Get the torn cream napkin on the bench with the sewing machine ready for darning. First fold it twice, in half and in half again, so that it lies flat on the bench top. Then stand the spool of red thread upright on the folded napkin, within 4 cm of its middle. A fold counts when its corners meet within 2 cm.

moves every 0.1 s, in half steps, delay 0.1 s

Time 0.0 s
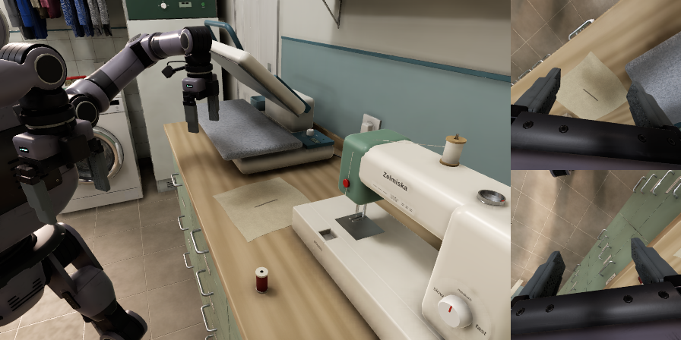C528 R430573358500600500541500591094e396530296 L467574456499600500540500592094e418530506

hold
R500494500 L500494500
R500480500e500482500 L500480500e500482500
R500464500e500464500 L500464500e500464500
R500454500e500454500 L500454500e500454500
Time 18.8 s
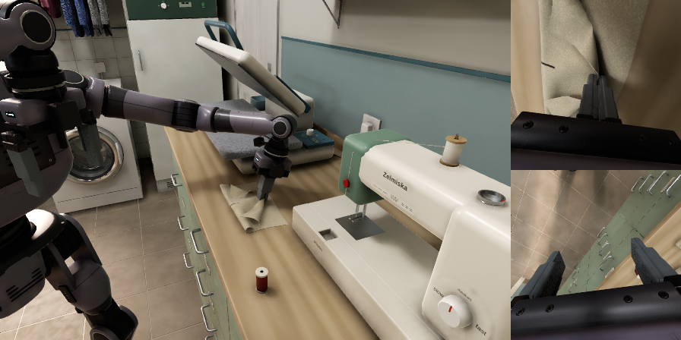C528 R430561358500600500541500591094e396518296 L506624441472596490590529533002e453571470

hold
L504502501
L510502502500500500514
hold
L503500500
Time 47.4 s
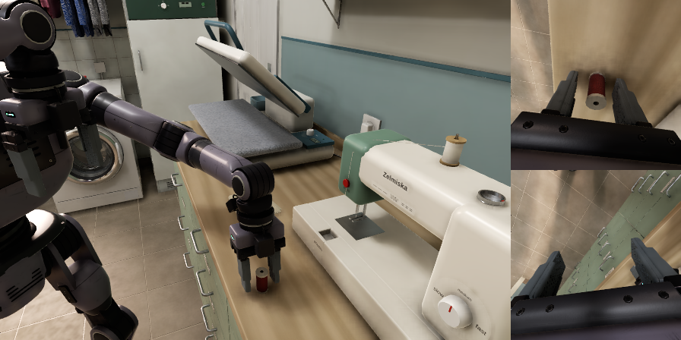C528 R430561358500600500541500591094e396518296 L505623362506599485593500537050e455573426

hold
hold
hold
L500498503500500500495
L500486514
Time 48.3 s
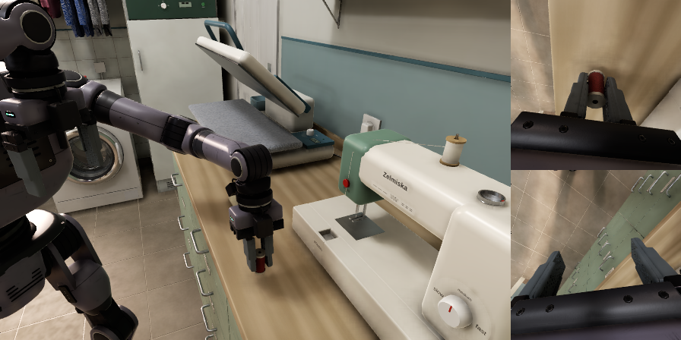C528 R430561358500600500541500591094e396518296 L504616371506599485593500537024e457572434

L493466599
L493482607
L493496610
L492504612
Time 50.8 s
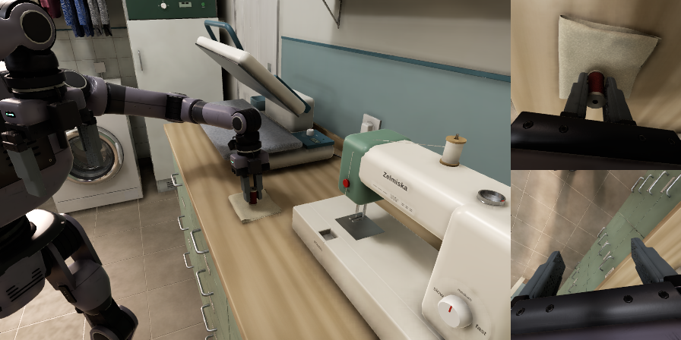C528 R430561358500600500541500591094e396518296 L500621435506599485593500537024e442571490

L500510500
L500510500
L500512500
L500512500
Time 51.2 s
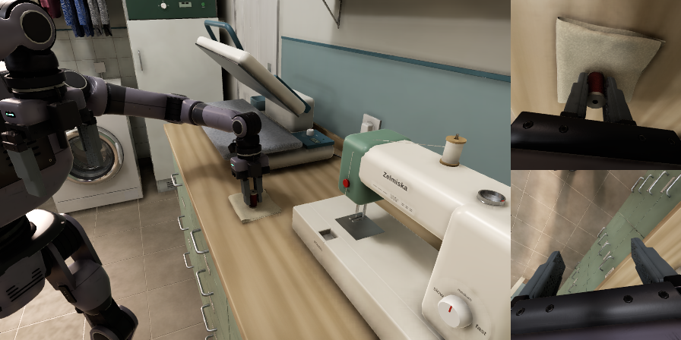C528 R430561358500600500541500591094e396518296 L500624435506599485593500537024e441571490

L500500500
hold
hold
hold
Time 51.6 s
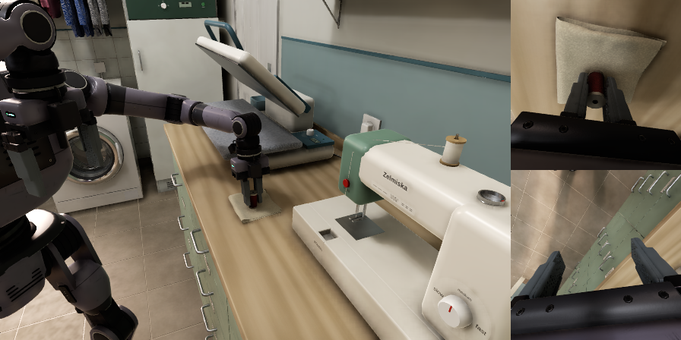C528 R430561358500600500541500591094e396518296 L500624435506599485593500537024e441571490

hold
hold
L500500500500500500528
hold
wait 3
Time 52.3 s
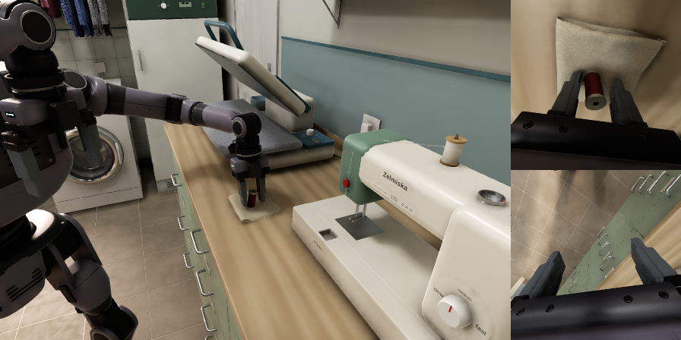C528 R430561358500600500541500591094e396518296 L500624435506599485593500537053e441571490

L499484501
L497462506
L496438510
L491424511
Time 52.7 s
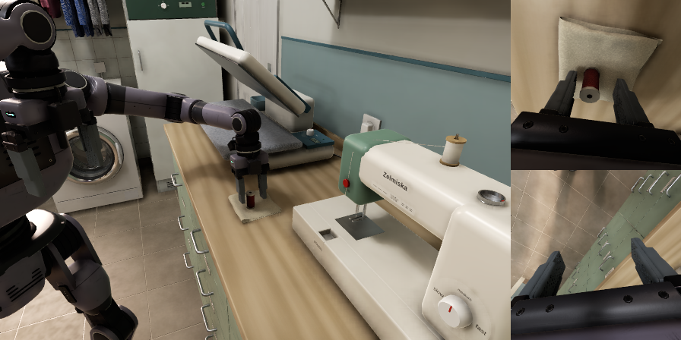C528 R430561358500600500541500591094e396518296 L500620436506599485593500537052e441570491

L473420510504500504500
L450426507511500506500
L439436507514500506500
L438444505515500507500
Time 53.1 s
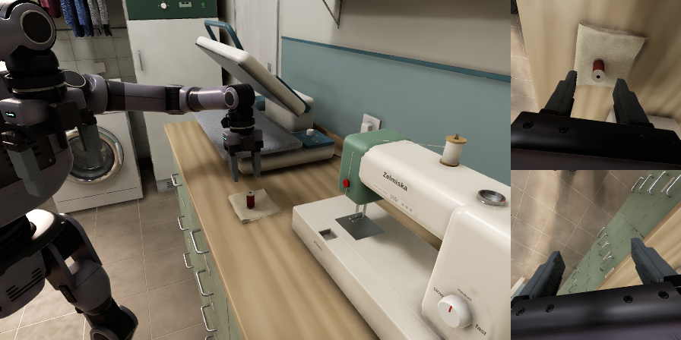C528 R430561358500600500541500591094e396518296 L494603438504599489593500537052e441565494

L449456502513500507500
L462466501511500506500e503482503
L477482503
L490494501
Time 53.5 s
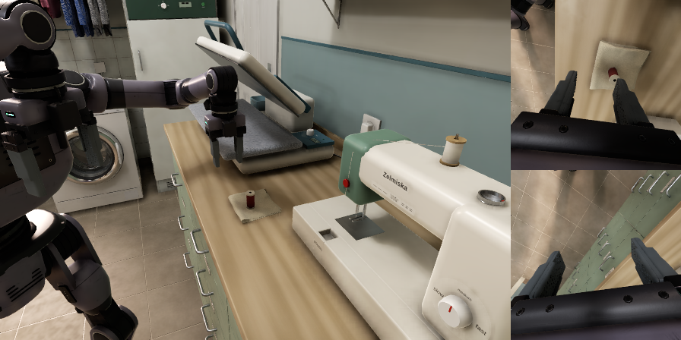C528 R430561358500600500541500591094e396518296 L483593439501600499593500537052e441561495

hold
hold
hold
hold
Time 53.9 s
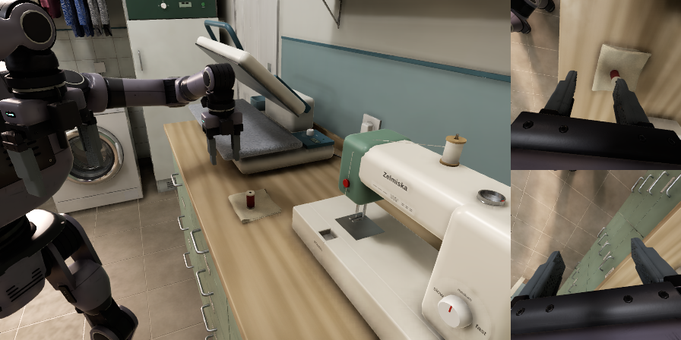C528 R430561358500600500541500591094e396518296 L482593439500600500593500537052e441560495

hold
hold
hold
hold
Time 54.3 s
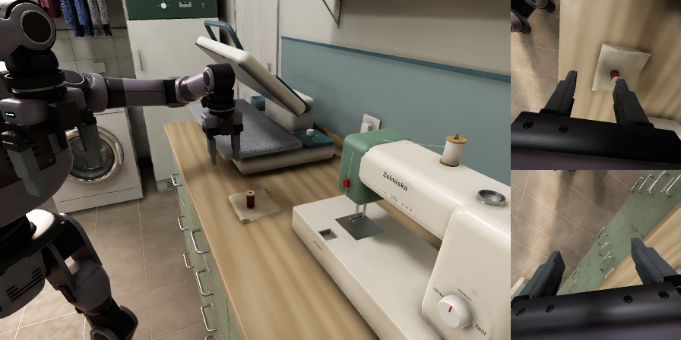C528 R430561358500600500541500591094e396518296 L482593439500600500593500537052e441560495

hold
hold
hold
hold
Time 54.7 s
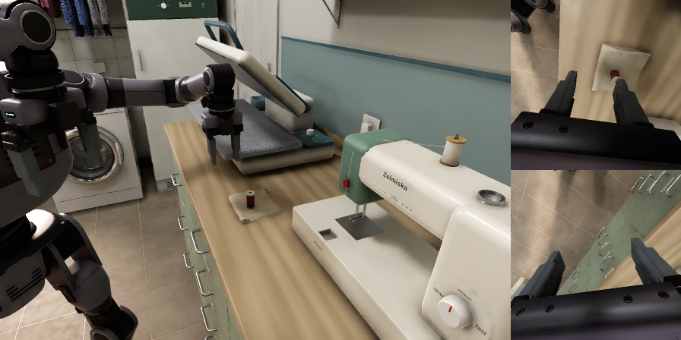C528 R430561358500600500541500591094e396518296 L482593439500600500593500537052e441560495

done
